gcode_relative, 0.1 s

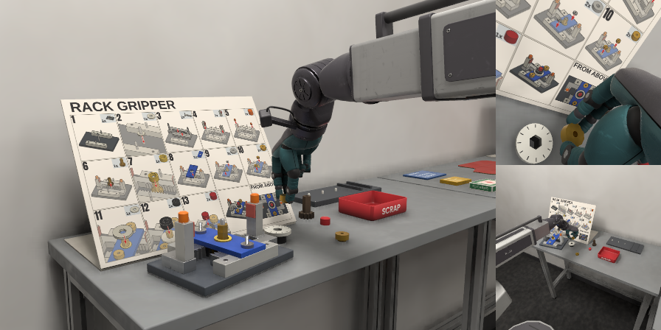R 713 -143 88, -1 0 -100, 87 -48 -1, 18, tips 16 32 121, 23 64 122, 6 64 123, -8 28 65, -17 31 56. Camera 165 490 280, 71 -69 -16, -70 -72 -1

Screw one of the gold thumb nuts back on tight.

G91 G1 X2.9 Y11.8 Z3.0 A-0.1 B0.1 C10.9 S3.0
